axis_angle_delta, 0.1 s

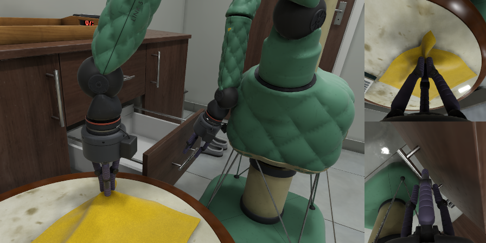R 277 152 462, 40 0 -92, 92 -1 40, 39. L 310 556 553, 2 -4 -100, -33 -94 3, 7. Camera 2 898 912, 36 -84 -40, -90 -43 9

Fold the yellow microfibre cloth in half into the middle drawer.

right position: -0.7 1.9 4.8; rotation: 0.06 0.56 -0.83 12.6
left position: 0.6 -0.3 0.4; rotation: -0.56 -0.28 -0.78 5.8; gripper: 0.5
